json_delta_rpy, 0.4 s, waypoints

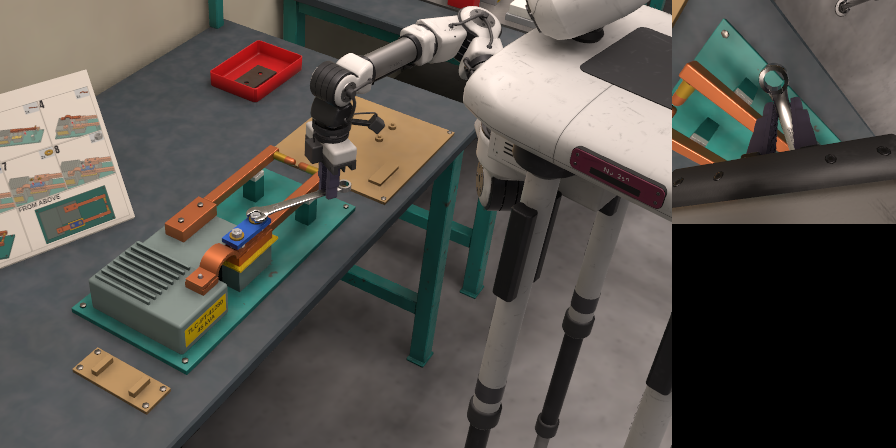R 541 130 989, 0 0 -100, -95 32 0, 17. Base. Camera -383 1175 2044, 51 -59 -63, -73 -68 5

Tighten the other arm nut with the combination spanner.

{"arm": {"position": {"x": -10.8, "y": 2.4, "z": -0.9}, "rotation": {"roll": -0.3, "pitch": 0.5, "yaw": -2.7}, "grip": 0.09}, "base": {"forward": 0.1, "left": 0.0, "turn_left": 0.0}}
